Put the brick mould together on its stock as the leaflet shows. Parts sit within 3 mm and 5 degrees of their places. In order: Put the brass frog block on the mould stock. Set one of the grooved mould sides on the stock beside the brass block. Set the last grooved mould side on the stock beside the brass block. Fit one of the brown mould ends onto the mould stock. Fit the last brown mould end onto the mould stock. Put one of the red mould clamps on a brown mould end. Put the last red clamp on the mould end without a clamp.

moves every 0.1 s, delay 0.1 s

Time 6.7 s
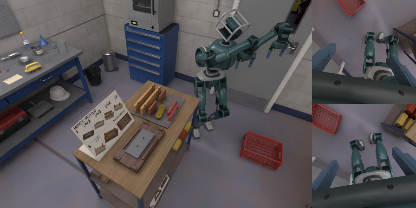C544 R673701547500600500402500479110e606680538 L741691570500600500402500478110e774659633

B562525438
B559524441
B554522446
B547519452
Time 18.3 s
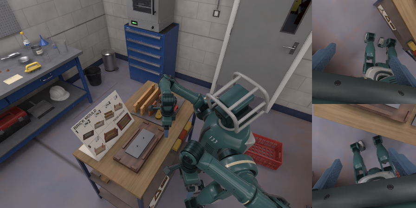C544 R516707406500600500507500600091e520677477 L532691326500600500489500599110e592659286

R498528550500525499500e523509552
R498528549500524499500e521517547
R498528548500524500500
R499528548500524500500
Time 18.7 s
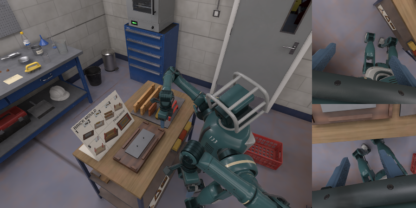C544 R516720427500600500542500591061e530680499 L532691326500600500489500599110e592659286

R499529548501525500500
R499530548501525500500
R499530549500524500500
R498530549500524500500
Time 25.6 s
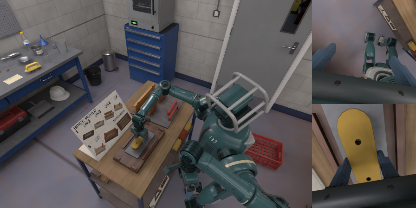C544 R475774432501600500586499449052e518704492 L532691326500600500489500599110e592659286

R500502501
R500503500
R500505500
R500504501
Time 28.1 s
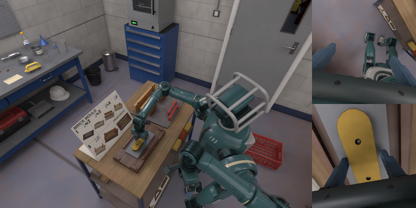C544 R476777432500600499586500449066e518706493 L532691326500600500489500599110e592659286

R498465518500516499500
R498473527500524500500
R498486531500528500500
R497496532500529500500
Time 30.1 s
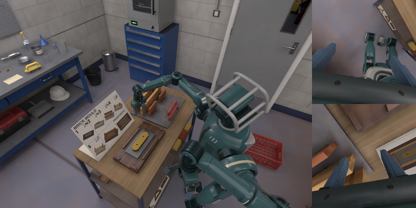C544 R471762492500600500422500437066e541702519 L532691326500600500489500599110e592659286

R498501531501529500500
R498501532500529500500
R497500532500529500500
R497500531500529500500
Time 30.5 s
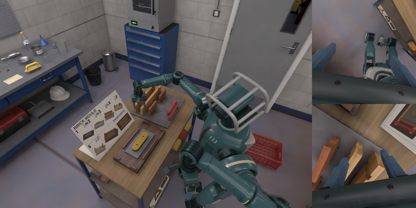C544 R470762505500600500403500475066e544703520 L532691326500600500489500599110e592659286

R497500531500529500500
R498500532500529500500
R498499531501529500500
R498499527501525500500
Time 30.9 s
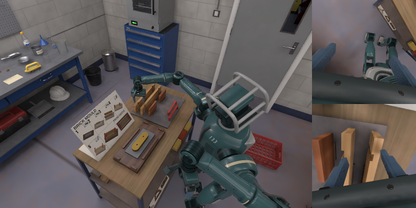C544 R469762518500600500402500518066e544704521 L532691326500600500489500599110e592659286

R498499522500520500500
R499500514500513500500
R500500506
hold
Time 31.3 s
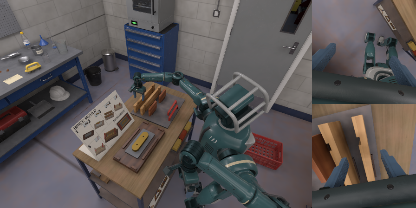C544 R468762528500600500412500547066e543704520 L532691326500600500489500599110e592659286

hold
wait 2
R499501500
hold
R499501499
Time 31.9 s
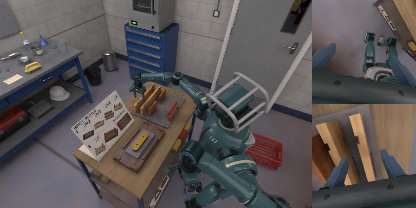C544 R468762528500600500412500547066e543704520 L532691326500600500489500599110e592659286

hold
hold
R501501502500500500476
R506506512
R512512523
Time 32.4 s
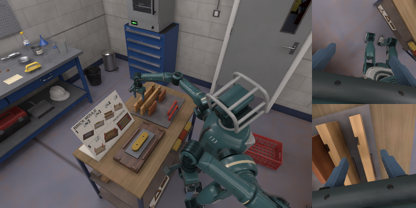C544 R468762528500600500412500547066e543705520 L532691326500600500489500599110e592659286

R519518533
R522521538
R520520535
R515516527
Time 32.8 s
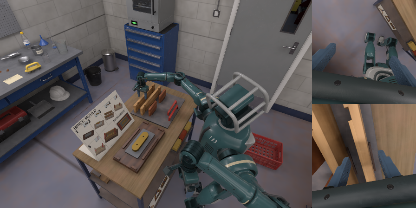C544 R474768538500600500412500547056e548708523 L532691326500600500489500599110e592659286

R508512515
R503509506
R500506501
R499502500
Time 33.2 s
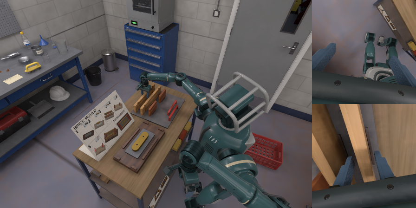C544 R479775548500600500412500547042e550710525 L532691326500600500489500599110e592659286

hold
hold
R500500500500500500460
R500500500500500500460
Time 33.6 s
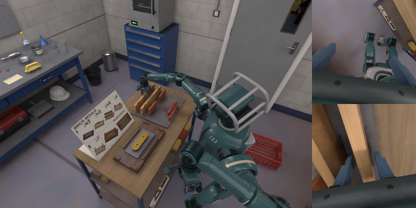C544 R479775548500600500412500547040e550710524 L532691326500600500489500599110e592659286

R500500500500500500464
hold
hold
hold
R501498500e500494499
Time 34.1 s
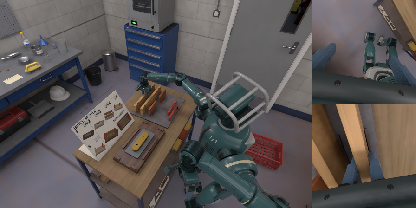C544 R479775548500600500412500547020e550710524 L532691326500600500489500599110e592659286

R501484499e502493501
R501467498500500500500e504491502
R503453493500499500500e508489503
R504446486500497501500e511485504
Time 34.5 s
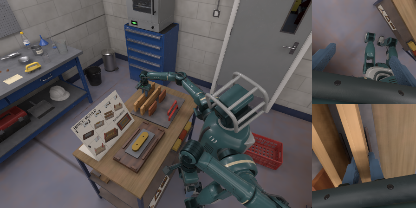C544 R479772548500600500412500547020e551708525 L532691326500600500489500599110e592659286

R507450476500493500500e514489505
R510459466500490500500
R512473457500487500500
R513483451499485500500
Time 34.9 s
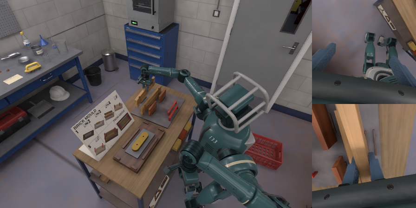C544 R482750539500600501408499539020e556703527 L532691326500600500489500599110e592659286

R513493447499483500500
R513499445499481500500
R513502444500478499500
R512504443500477499500
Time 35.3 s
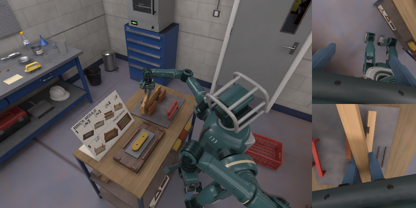C544 R488746517499600501401499516020e561705529 L532691326500600500489500599110e592659286

R511505442499475500500
R510506442499473500500e489494495
R510505445499472499500e486490493
R509504449499472499500
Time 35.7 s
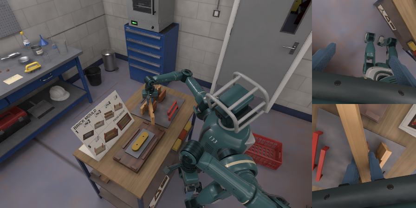C544 R492748494499600501402499480020e558704528 L532691326500600500489500599110e592659286

R507504453499472500500
R505504455499471500500
R504504459500472500500
R503504462500472500500
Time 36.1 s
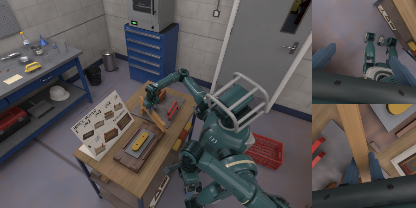C544 R495750474500600500418500442020e551700524 L532691326500600500489500599110e592659286

R502504465500472500500
R501503467500472500500e480492485
R500503469499473500500e481491484
R499503472499473500500
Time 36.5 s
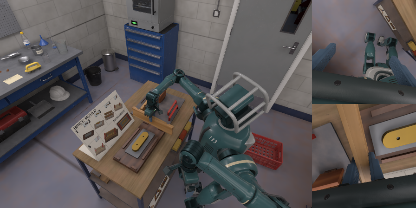C544 R496752459500600501449500414020e542698518 L532691326500600500489500599110e592659286

R498504474500472500500
R497503475500472500500
R497503475500473500500
R497502476500473500500
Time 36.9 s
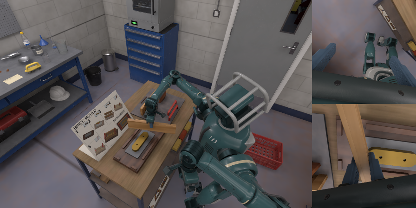C544 R495754448500600500488500401020e534696512 L532691326500600500489500599110e592659286

R496502477500472500500
R496502478500472500500
R496503480499473500500e488497484
R496504481499473500500
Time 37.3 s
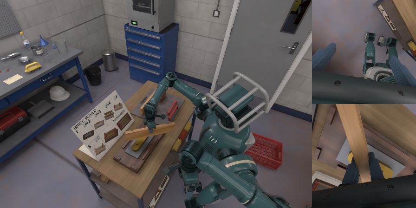C544 R494756439500600500524500403020e527696504 L532691326500600500489500599110e592659286

R495504482500472501500
R494505483500472501500
R494506484500473500500
R494509485500474500500
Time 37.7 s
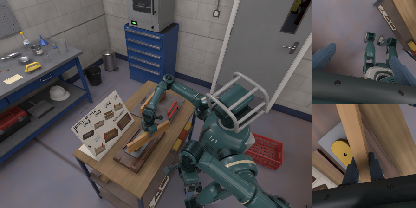C544 R492758430500600500565500424020e523697498 L532691326500600500489500599110e592659286

R496513488500479500500
R498515492500486500500
R499510496500493500500
hold
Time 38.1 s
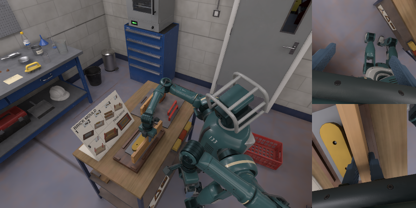C544 R490764425500600500585500447020e519700493 L532691326500600500489500599110e592659286

R500499500
hold
hold
R500501500
R500503500
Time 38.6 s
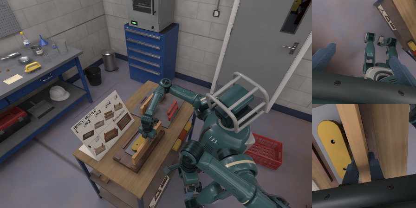C544 R490765425500600500586500449020e519700493 L532691326500600500489500599110e592659286

R500504500501500499500
R500505499
R500504499502500499500
R500503499
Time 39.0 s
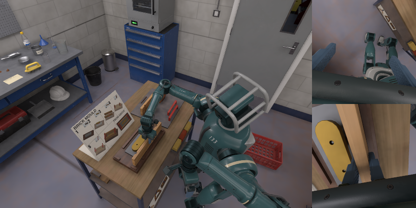C544 R489767424501600501586500449020e518701492 L532691326500600500489500599110e592659286

R499502499
R499503498
R499503499499500500500
R499503500499500501500
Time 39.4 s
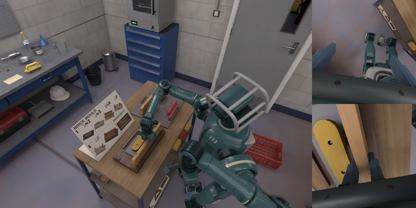C544 R489769424502600502586500449020e517702491 L532691326500600500489500599110e592659286

R500504501498500501500
R501506501498500501500
R501504501
hold
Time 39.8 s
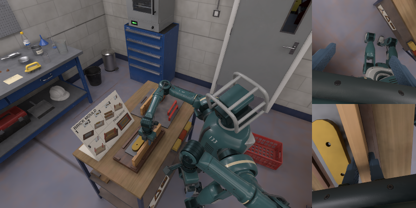C544 R489771424500600500586500449020e518703492 L532691326500600500489500599110e592659286

R500500501500500500500
hold
R500499500
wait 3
R500500500500500500522
hold
hold
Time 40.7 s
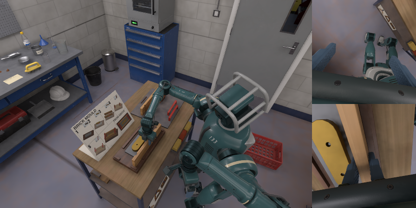C544 R489771424500600500586500449020e518703492 L532691326500600500489500599110e592659286

hold
hold
hold
R500499500
R500489500
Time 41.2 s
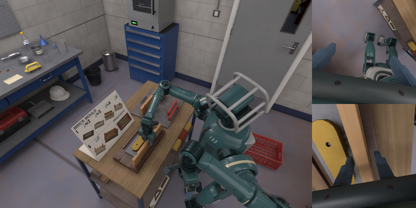C544 R489771424500600500586500449042e518703492 L532691326500600500489500599110e592659286

R500476500
R500462501
R500454504
R499463519
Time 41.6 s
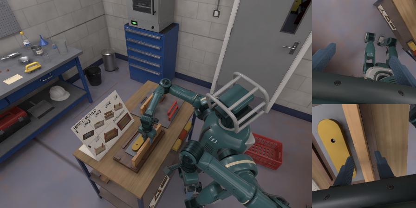C544 R489762424500600500586500449042e519700493 L532691326500600500489500599110e592659286

R498481538
R497497550500499500500
R496504552e525505533
R496507552
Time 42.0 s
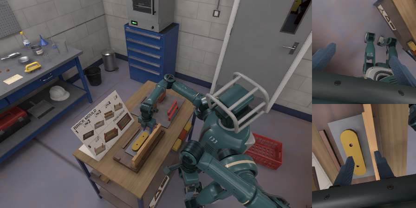C544 R488752438500600499586500449042e526697503 L532691326500600500489500599110e592659286

R496506553
R496507554500499500500
R495507555
R495506555501499500500
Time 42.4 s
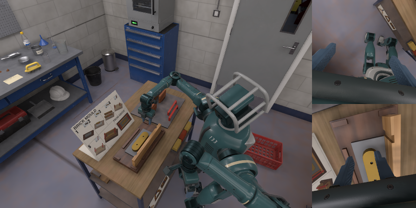C544 R487754457500600499587500450042e538701516 L532691326500600500489500599110e592659286

R495506554
R496506553
R496506553e521503512
R496506553500499500500
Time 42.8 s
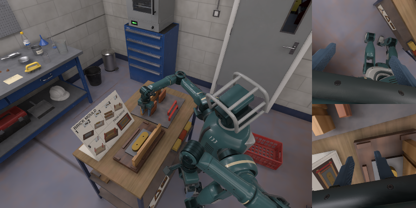C544 R485757483500600499587500451042e548705523 L532691326500600500489500599110e592659286

R496505552
R497506551
R496506550501499500500
R496505543
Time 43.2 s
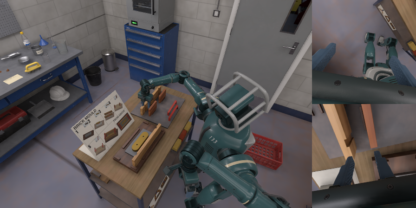C544 R483760502500600499588500452042e555707527 L532691326500600500489500599110e592659286

R496505534
R498503520
R499501507
hold
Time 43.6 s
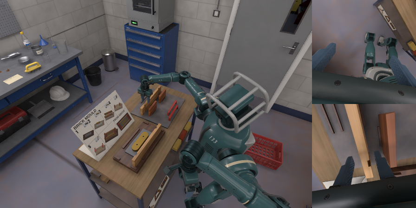C544 R482762520500600499588500453042e557708528 L532691326500600500489500599110e592659286

hold
R500500500
R500500501
R505505510
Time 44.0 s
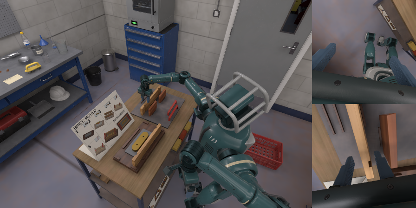C544 R482762520500600500588500453042e557708528 L532691326500600500489500599110e592659286

R511512522
R518518534
R522520540
R521520538
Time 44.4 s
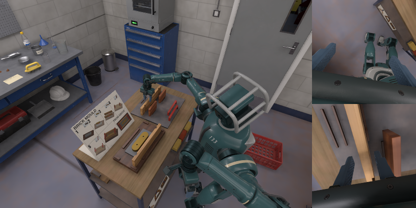C544 R487767530500600500588500453042e561710529 L532691326500600500489500599110e592659286

R518519530
R511515517
R504511507
R500506501
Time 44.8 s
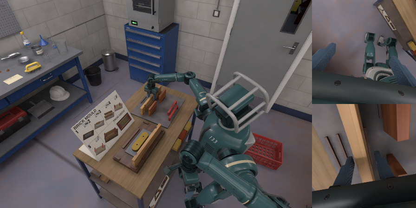C544 R493775541500600500588500453042e568712531 L532691326500600500489500599110e592659286

hold
hold
R500500500
R500500500500500500460
R500500500500500500460
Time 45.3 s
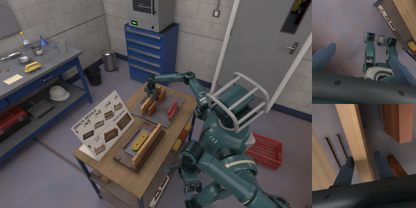C544 R493776541500600500588500453041e567712531 L532691326500600500489500599110e592659286

R500500500500500500462
hold
hold
hold
